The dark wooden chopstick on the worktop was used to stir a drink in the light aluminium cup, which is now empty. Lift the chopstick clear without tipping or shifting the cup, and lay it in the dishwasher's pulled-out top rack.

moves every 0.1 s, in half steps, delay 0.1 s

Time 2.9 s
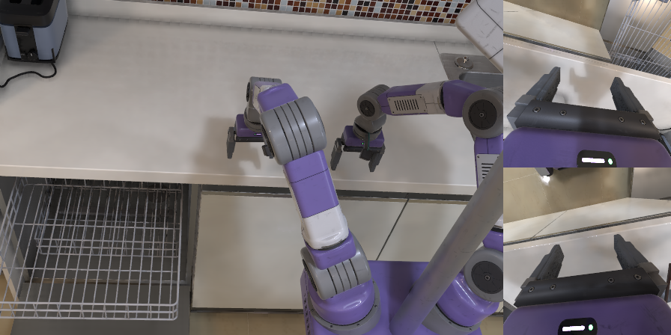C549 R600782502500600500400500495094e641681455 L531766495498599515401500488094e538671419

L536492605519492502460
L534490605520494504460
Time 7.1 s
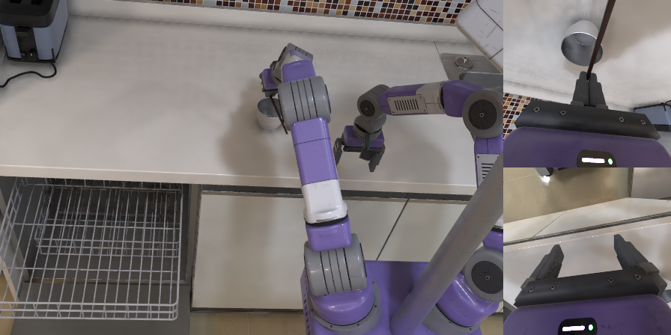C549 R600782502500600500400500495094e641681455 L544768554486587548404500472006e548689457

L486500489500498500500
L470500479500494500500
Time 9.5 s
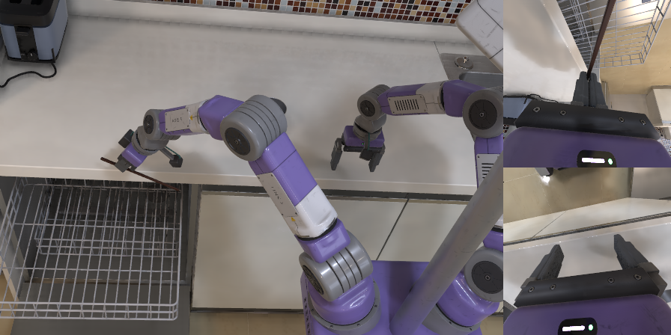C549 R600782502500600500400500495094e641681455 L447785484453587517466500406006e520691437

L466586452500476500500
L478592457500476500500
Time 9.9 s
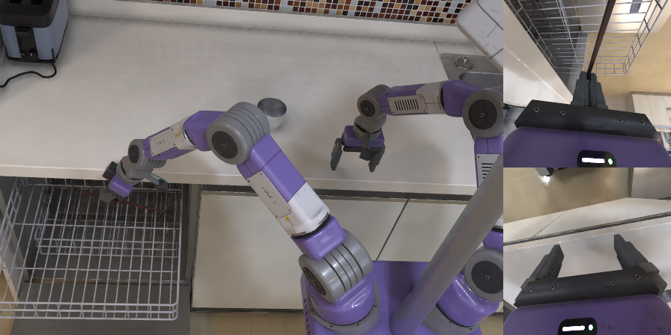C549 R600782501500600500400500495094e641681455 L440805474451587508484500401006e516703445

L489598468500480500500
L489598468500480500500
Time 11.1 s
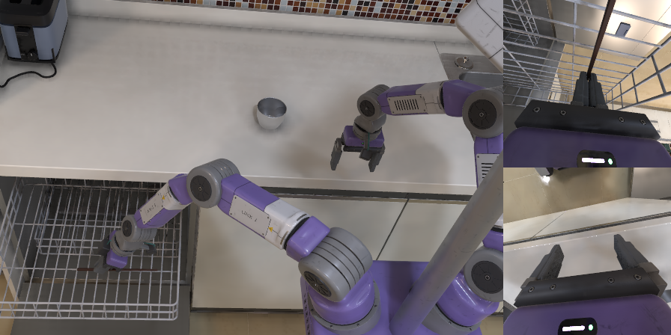C549 R600782502500600500400500495094e641681455 L435862459450587497506500400006e508751452

hold
hold
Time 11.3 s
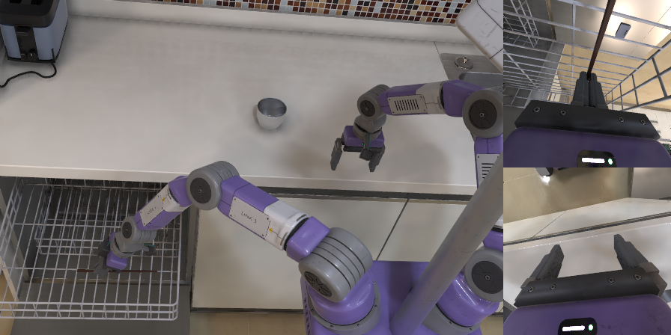C549 R600782502500600500400500495094e641681455 L435862459450587497506500400006e508751452

hold
L500516500
L500534500
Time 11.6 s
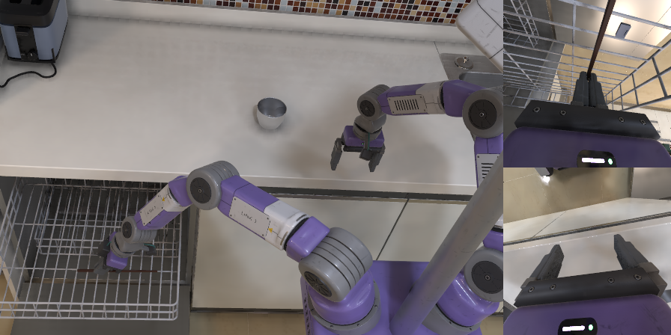C549 R600782502500600500400500495094e641681455 L435862459450587497506500400006e508751452

L499542498
L499538498
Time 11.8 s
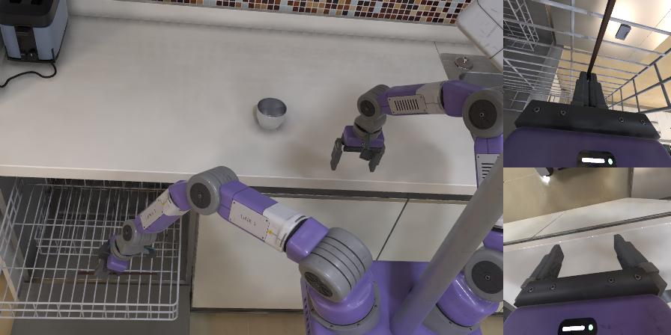C549 R600782502500600500400500495094e641681455 L435868459450587497506500400006e508757451

L500530500
L501520502
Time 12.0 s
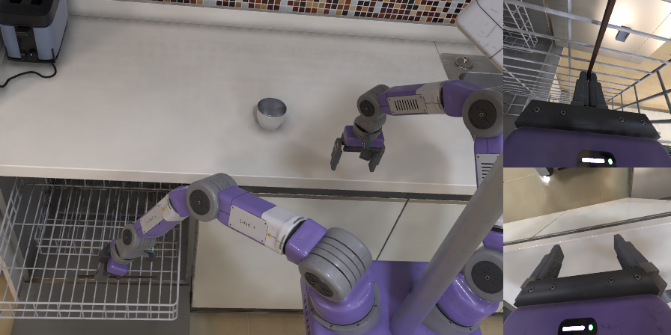C549 R600782501500600500400500495094e641681455 L435871459450587497506500400006e509759450

L502510499
hold
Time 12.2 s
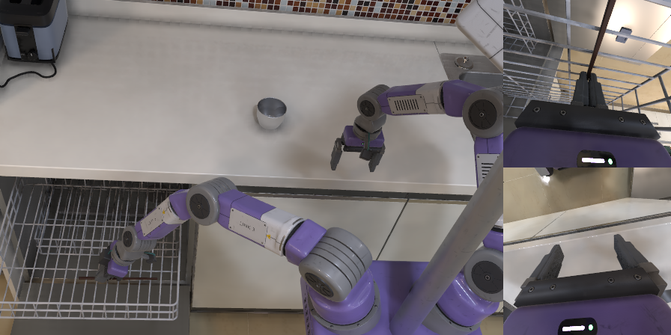C549 R600782502500600500400500495094e641681455 L435873459450587497506500400006e509762450

L500500500
hold
L500502500500500500515
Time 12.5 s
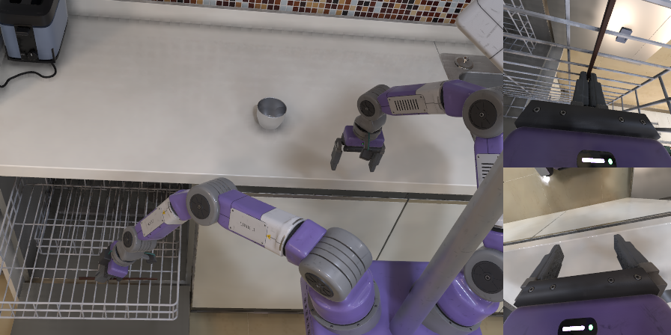C549 R600782502500600500400500495094e641681455 L435873459450587497506500400006e509762450

hold
hold
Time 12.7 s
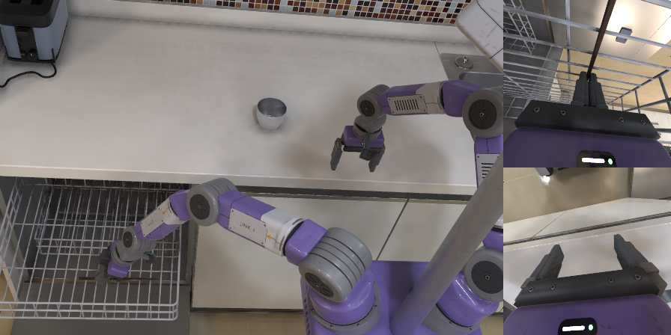C549 R600782502500600500400500495094e641681455 L435873459450587497506500400006e509763450

hold
L500496500500500500540
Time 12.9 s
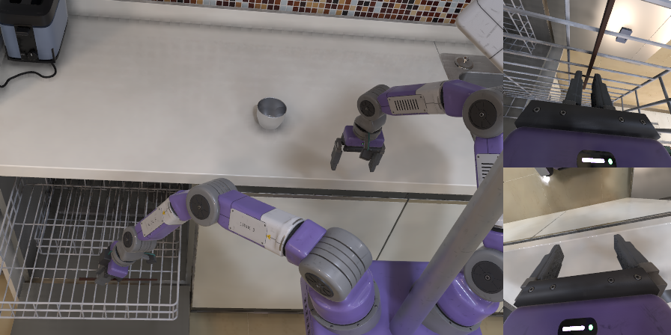C549 R600782502500600500400500495094e641681455 L435873459450587497506500400021e509763450

L500484500500500500540
L500468500500500500540
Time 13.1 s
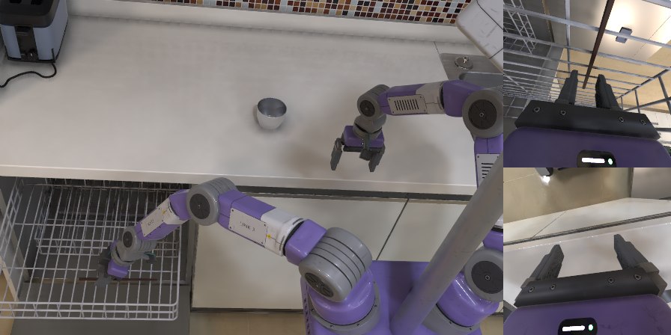C549 R600782502500600500400500495094e641681455 L435872459450587497506500400042e509762450

L503444501500500500540
L504426500500500500533
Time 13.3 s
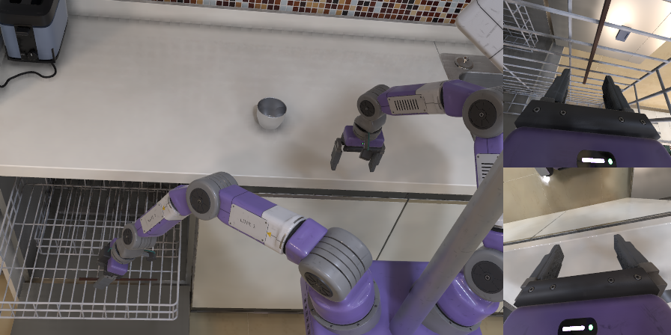C549 R600782502500600500400500495094e641681455 L436866459450587497506500400061e509755452

L507414501
L512410501
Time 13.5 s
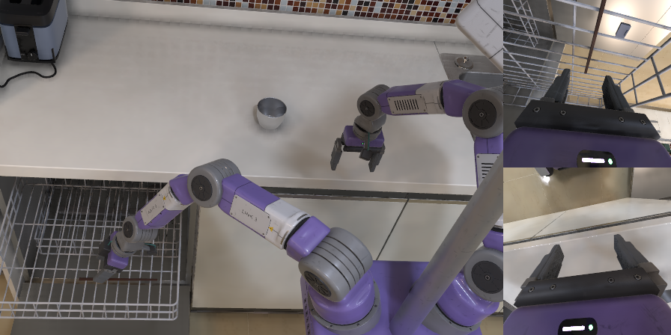C549 R600782502500600500400500495094e641681455 L436856459450587498506500400073e509745454

L514410502
L516416501
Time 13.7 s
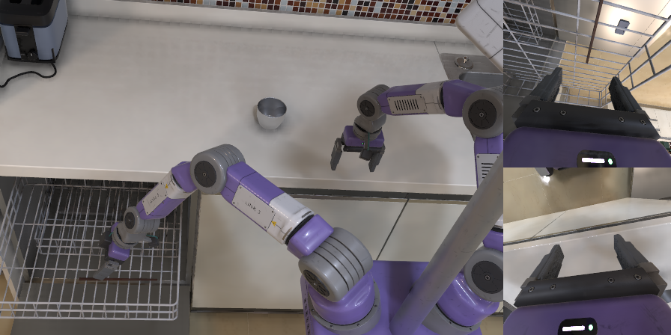C549 R600782502500600500400500495094e641681455 L438846459450587498506500400094e511734455

L513434500
L511454499
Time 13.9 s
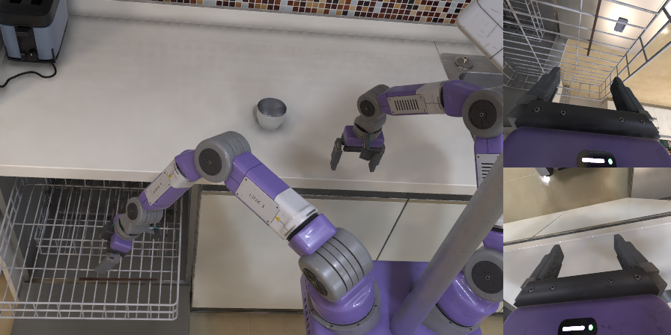C549 R601782502500600500400500495094e641681455 L440838459450587498506500400094e512727455

L506478499
hold
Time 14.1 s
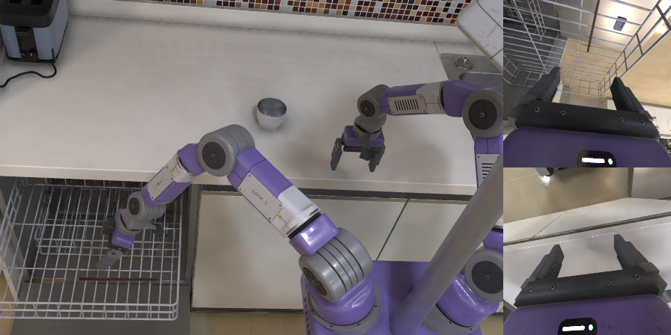C549 R600782501500600500400500495094e641681455 L440835459450587498506500400094e513724455

hold
L498500501
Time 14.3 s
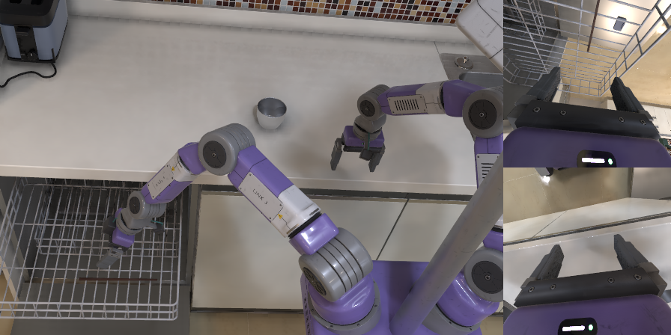C549 R600782502500600500400500495094e641681455 L440835459450587497506500400094e513724455

hold
hold
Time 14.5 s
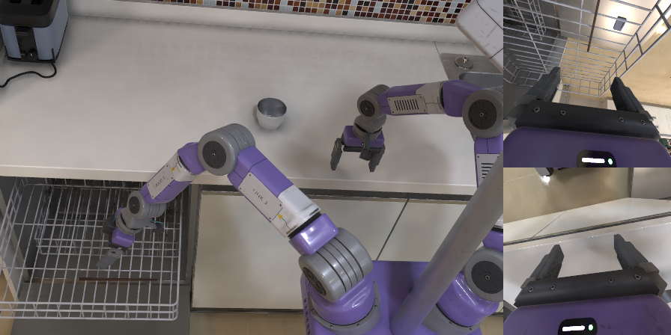C549 R600782502500600500400500495094e641681455 L440835459450587497506500400094e513724455

hold
hold
